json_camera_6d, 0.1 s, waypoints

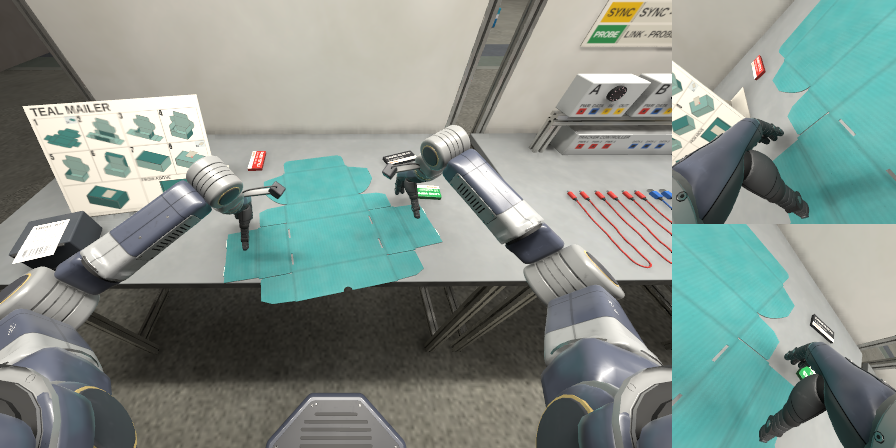R 202 -63 696, 15 73 66, -21 -63 75, 96, tips 15 -12 123, 21 106 124, 4 106 125, -13 107 122, -28 104 102. L -232 15 638, -8 77 63, 21 64 -74, 96, tips 15 12 123, 21 -106 124, 4 -106 125, -13 -107 122, -28 -104 102. Base. Head 0 49. Camera 1399, 0 -66 -75
{"right": {"position": [0.202, -0.063, 0.696], "rotation": [-0.965, 0.255, -0.061, -0.214, -0.630, 0.746], "gripper": 0.096, "thumb": [0.015, -0.012, 0.123], "index": [0.021, 0.106, 0.124], "middle": [0.004, 0.106, 0.125], "ring": [-0.013, 0.107, 0.122], "little": [-0.028, 0.104, 0.102]}, "left": {"position": [-0.232, 0.015, 0.638], "rotation": [0.974, -0.073, 0.216, 0.212, 0.635, -0.742], "gripper": 0.096, "thumb": [0.015, 0.012, 0.123], "index": [0.021, -0.106, 0.124], "middle": [0.004, -0.106, 0.125], "ring": [-0.013, -0.107, 0.122], "little": [-0.028, -0.104, 0.102]}, "base": [0.000, 0.000, 0.000], "head": [0.001, 0.850]}

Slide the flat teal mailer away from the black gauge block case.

{"right": {"position": [0.202, -0.059, 0.702], "rotation": [-0.965, 0.254, -0.059, -0.213, -0.636, 0.742], "gripper": 0.096, "thumb": [0.015, -0.012, 0.123], "index": [0.021, 0.106, 0.124], "middle": [0.004, 0.106, 0.125], "ring": [-0.013, 0.107, 0.122], "little": [-0.028, 0.104, 0.102]}, "left": {"position": [-0.232, 0.015, 0.638], "rotation": [0.974, -0.073, 0.217, 0.213, 0.637, -0.741], "gripper": 0.096, "thumb": [0.015, 0.012, 0.123], "index": [0.021, -0.106, 0.124], "middle": [0.004, -0.106, 0.125], "ring": [-0.013, -0.107, 0.122], "little": [-0.028, -0.104, 0.102]}, "base": [0.001, -0.001, 0.000], "head": [-0.001, 0.850]}
